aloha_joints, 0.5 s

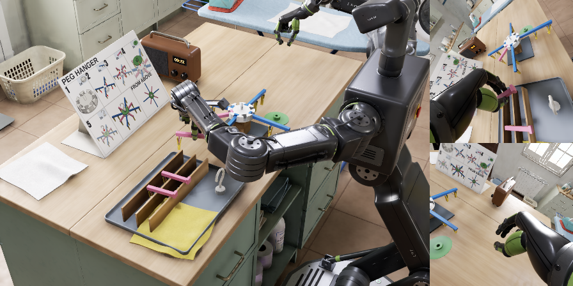R joints 81 81 -67 100 -84 63 -163, 486 -378 221, 0 26 -97, 99 12 3, 15, tips 15 31 125, 24 62 125, 6 62 125, -10 41 66, -21 39 59. L joints 104 61 -99 95 117 -63 -40, 495 251 185, 3 4 -100, -38 93 3, 6, tips 15 -37 124, 25 -58 125, 6 -58 125, -10 -42 56, -22 -41 51. Torso joints 433. Base. Camera -228 1393 1162, 40 -69 -60, -87 -50 0
[1.812, 1.070, -1.729, 1.653, 2.035, -1.094, -0.699, 0.06, 0.015, -0.037, 0.124, 0.025, -0.058, 0.125, 0.006, -0.058, 0.125, -0.010, -0.042, 0.056, -0.022, -0.041, 0.051, 1.420, 1.415, -1.166, 1.752, -1.474, 1.108, -2.852, 0.16, 0.015, 0.031, 0.125, 0.024, 0.062, 0.125, 0.006, 0.062, 0.125, -0.010, 0.041, 0.066, -0.021, 0.039, 0.059, 0.433, 0.000, 0.000, 0.000]

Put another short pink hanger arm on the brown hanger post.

[1.936, 1.028, -1.851, 1.910, 1.643, -0.951, 0.054, 0.00, 0.018, -0.063, 0.112, 0.021, -0.044, 0.120, 0.005, -0.044, 0.118, -0.010, -0.042, 0.056, -0.021, -0.041, 0.051, 1.418, 1.415, -1.167, 1.753, -1.474, 1.106, -2.852, 0.16, 0.015, 0.031, 0.125, 0.024, 0.062, 0.125, 0.006, 0.062, 0.125, -0.010, 0.041, 0.066, -0.021, 0.039, 0.059, 0.433, 0.000, 0.000, 0.000]
